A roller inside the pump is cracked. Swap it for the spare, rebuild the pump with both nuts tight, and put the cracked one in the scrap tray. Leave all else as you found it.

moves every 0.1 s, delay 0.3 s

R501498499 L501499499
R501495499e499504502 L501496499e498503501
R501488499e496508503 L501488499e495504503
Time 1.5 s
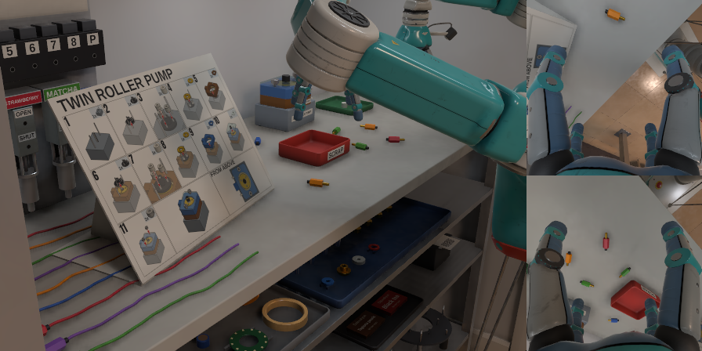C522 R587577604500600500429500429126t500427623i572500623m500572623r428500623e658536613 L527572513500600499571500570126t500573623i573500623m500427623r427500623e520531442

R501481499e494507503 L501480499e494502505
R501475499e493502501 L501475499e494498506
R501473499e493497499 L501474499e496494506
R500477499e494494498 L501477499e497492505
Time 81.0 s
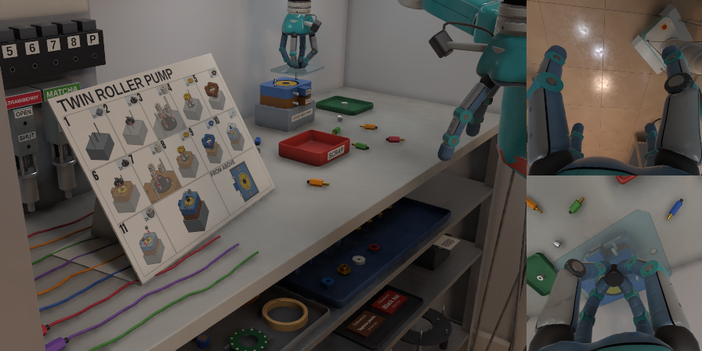C522 R524576627500600501406500535015t500486622i514500622m500514622r485500622e597526630 L567555409501600500482500598126t500573623i573500623m500427623r427500623e615529363

R520515455499500500500
R520515455
R520516455
R520517455
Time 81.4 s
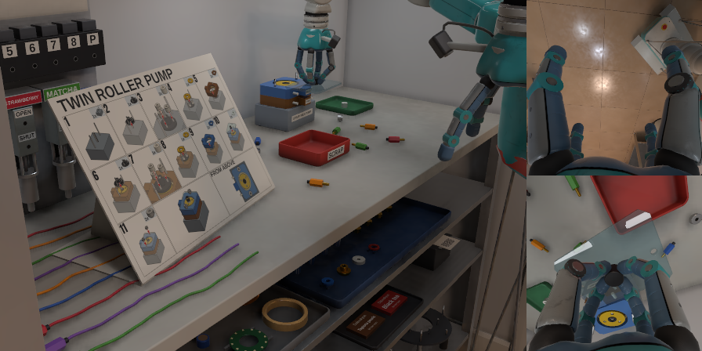C522 R533582606500600501406500535015t500486622i514500622m500514621r485500622e600526631 L567555409501600500482500598126t500573623i573500623m500427623r427500623e615529363

R520519455
R520520456
R519520457e480504490
R519521457
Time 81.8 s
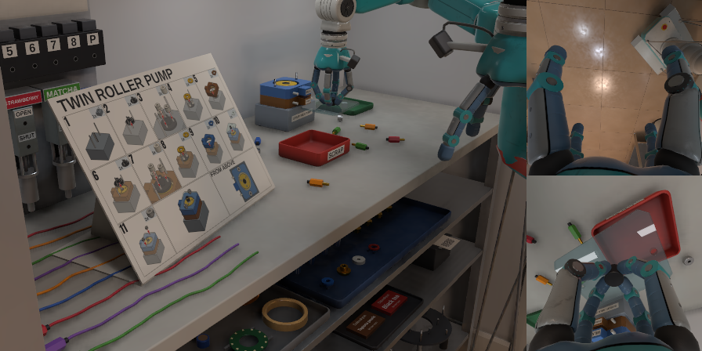C522 R541590586500600501406500535015t500486622i514500622m500514621r485500622e596527630 L567555409501600500482500598126t500573623i573500623m500427623r427500623e615529363

R519522457
R518525460
R516527464i471499478r530499479
R512525475
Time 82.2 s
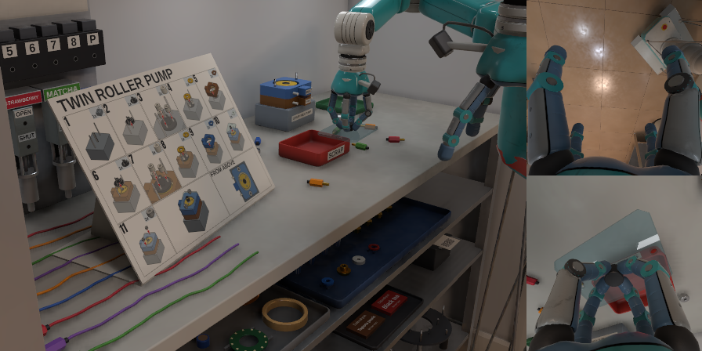C522 R550600568500600501406500535015t500486622i514500622m500514621r485500622e586530625 L567555409501600500482500598126t500573623i573500623m500427623r427500623e615529363

R508521486
R504515494
R502510499
R500505500
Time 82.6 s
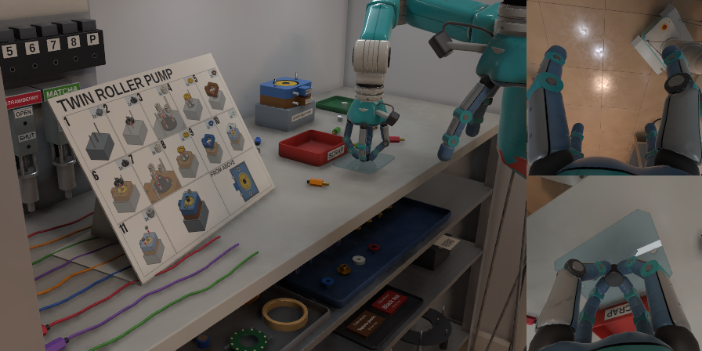C522 R555611554500600501406500535015t500486622i514500621m500514621r485500622e577537619 L567555409501600500482500598126t500573623i573500623m500427623r427500623e615529363

Ri471499478r530499479
Ri471499479r530499480
Ri471499479r530499480
Rt500516491i477499485m500477486r524499486
